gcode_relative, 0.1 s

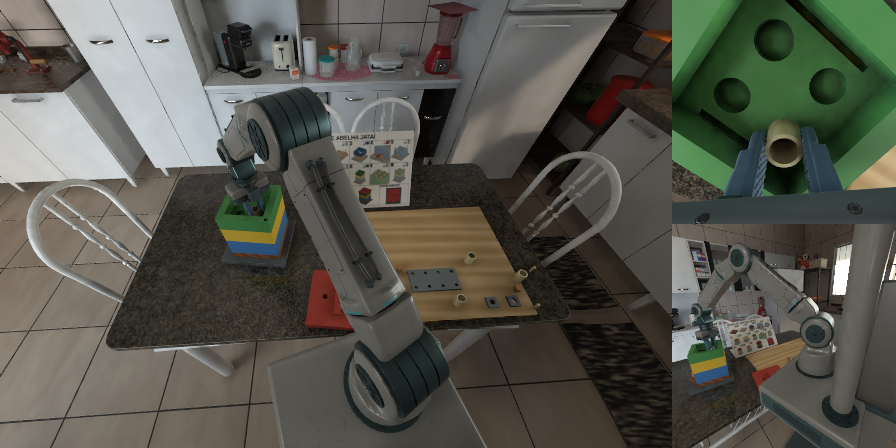R 618 177 212, 0 0 -100, 35 -94 0, 27. Base. Camera -4 125 838, 60 -21 -77, -33 -95 0

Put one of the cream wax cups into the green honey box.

G91 G1 X0.0 Y0.0 Z0.0 A0.0 B0.0 C0.0 S0.1
